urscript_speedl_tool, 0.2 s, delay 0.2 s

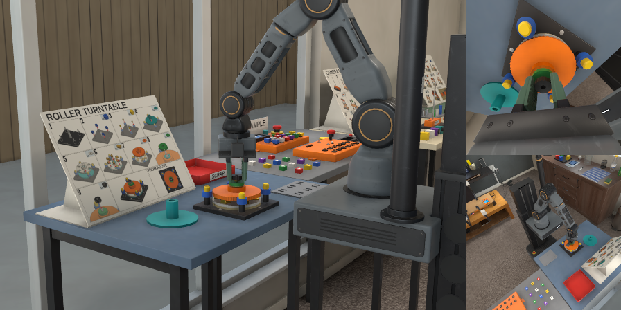R 11 408 1611, 0 100 0, 100 0 4, 27. Base. Camera 496, 0 22 98, 100 0 0

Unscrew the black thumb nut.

speedl(in_tool([-0.001, 0.002, 0.000, 0.00, 0.00, -2.21]), a=5)
rq_move(255)
set_base([0.000, 0.000, 0.00])
